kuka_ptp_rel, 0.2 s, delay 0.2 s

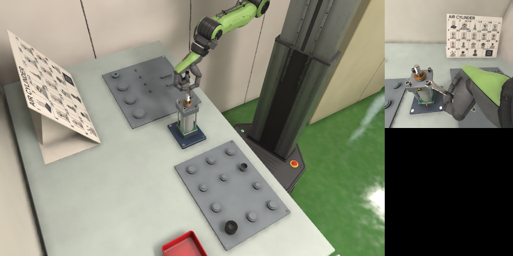R joints -6 5 105 -62 55, 473 -172 123, 20 42 -89, 74 -66 -14, 0, tips 18 36 106, 19 56 108, 7 44 64, -10 42 57. Torso joints 945. Base. Camera 1082 345 881, -50 -40 -77, -66 75 3

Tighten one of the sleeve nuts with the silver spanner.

PTP_REL {A1 -0.09, A2 0.61, A3 0.39, A4 -0.60, A5 -0.26}
GRIP(0.2)
